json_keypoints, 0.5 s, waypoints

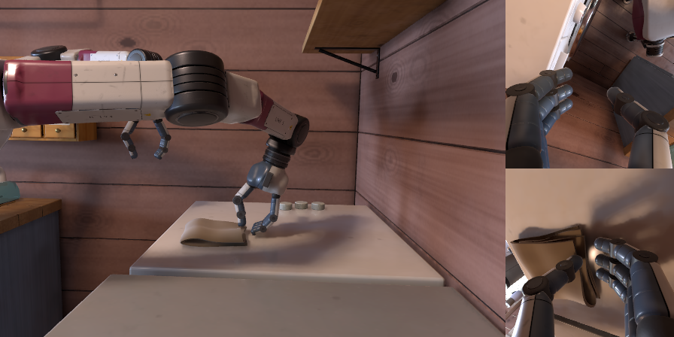R 648 -269 28, -24 26 -94, 63 -70 -35, 15, tips 0 -18 145, 23 15 146, 0 15 146, -23 15 147. L 554 52 172, 0 0 -100, -94 35 0, 45, tips 0 32 145, 23 -30 147, 0 -30 147, -23 -30 147. Camera 47 -947 262, 66 74 -12, 75 -66 2
{"right": {"points": [676.6, -300.2, 140.5, 637.2, -257.1, 34.2, 659.5, -281.7, 21.8], "thumb": [0.0, -18.4, 145.3], "index": [23.0, 14.9, 146.5], "middle": [0.0, 14.8, 146.4], "ring": [-23.0, 14.9, 146.6]}, "left": {"points": [555.0, 51.9, 291.6, 524.0, 62.9, 171.7, 584.8, 40.4, 171.4], "thumb": [0.0, 32.2, 145.2], "index": [23.0, -30.4, 146.8], "middle": [0.0, -30.2, 146.6], "ring": [-23.0, -30.4, 147.0]}}

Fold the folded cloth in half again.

{"right": {"points": [677.6, -302.0, 149.0, 637.3, -257.9, 43.1, 661.4, -284.5, 29.8], "thumb": [0.0, -20.1, 145.9], "index": [23.0, 15.4, 146.6], "middle": [0.0, 15.4, 146.5], "ring": [-23.0, 15.5, 146.8]}, "left": {"points": [555.0, 52.4, 291.6, 523.7, 63.5, 171.7, 585.3, 40.7, 171.5], "thumb": [0.0, 32.1, 145.7], "index": [23.0, -30.0, 146.4], "middle": [0.0, -30.3, 146.5], "ring": [-23.0, -30.7, 147.3]}}
